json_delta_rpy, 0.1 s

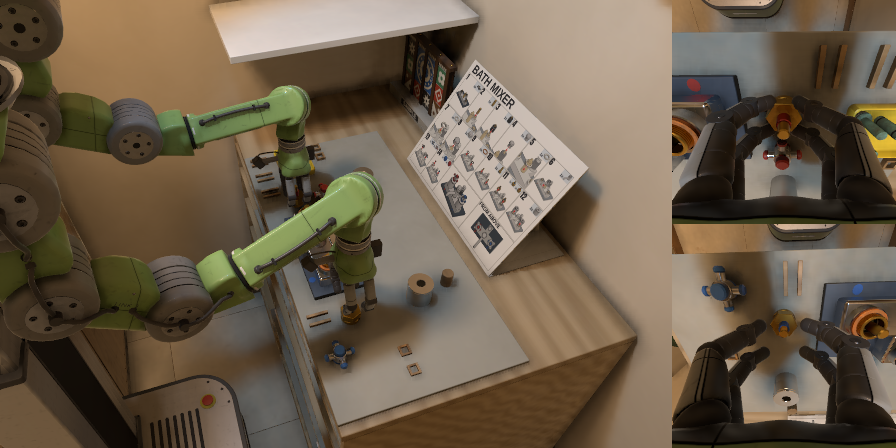R 499 -127 81, 0 0 -100, 0 100 0, 37, tips 19 -27 147, 18 26 147, -18 26 147, -18 -26 146. L 487 226 33, 0 0 -100, 3 100 0, 16, tips 19 16 145, 18 -16 145, -18 -16 145, -18 15 145. Base. Camera 280 -682 896, 22 66 -72, 95 -32 0

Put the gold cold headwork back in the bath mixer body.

{"right": {"position": {"x": 0.1, "y": 0.4, "z": -6.4}, "rotation": {"roll": 0.0, "pitch": 0.0, "yaw": -1.1}}, "left": {"position": {"x": 0.2, "y": -0.7, "z": 8.1}, "rotation": {"roll": 0.0, "pitch": 0.0, "yaw": 0.5}, "grip": 0.01}}
